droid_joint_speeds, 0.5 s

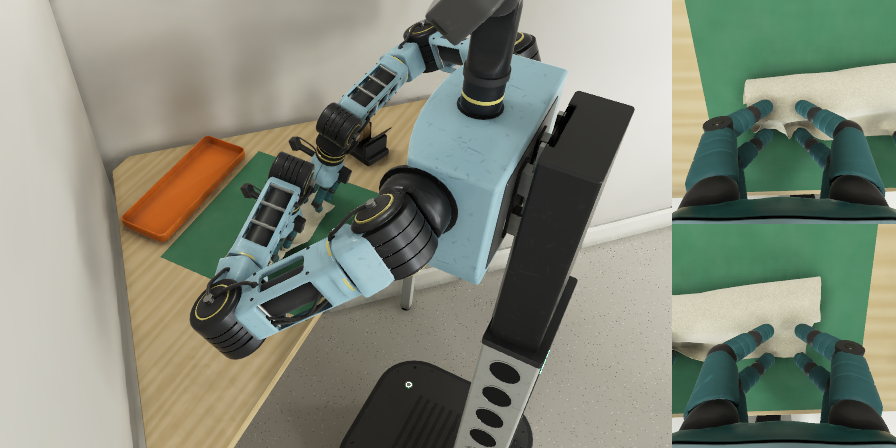R joints 66 37 -91 122 -129 86 -4, 389 -77 880, 24 1 -97, 0 -100 -1, 21, tips 19 -18 132, 19 19 131, -19 19 131, -19 -19 131. L joints 50 37 -76 122 -136 94 -12, 393 85 880, 24 0 -97, -1 -100 0, 22, tips 19 19 131, 19 -19 131, -19 -21 131, -19 21 131. Torso joints 732. Base. Camera -164 804 1884, 34 -60 -72, -87 -50 0

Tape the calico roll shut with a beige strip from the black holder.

[0.09, 0.02, 0.15, 0.02, 0.33, 0.12, -0.08, 0.69, 0.000, -0.003, 0.000, 0.000, 0.007, 0.001, 0.000, 0.005, 0.001, 0.000, -0.005, 0.001, 0.09, -0.01, 0.14, 0.04, 0.29, 0.17, -0.02, 0.69, 0.000, 0.005, 0.000, 0.000, -0.006, 0.000, 0.000, -0.002, 0.000, 0.000, -0.001, 0.001, 0.000, 0.000, 0.000, 0.000]
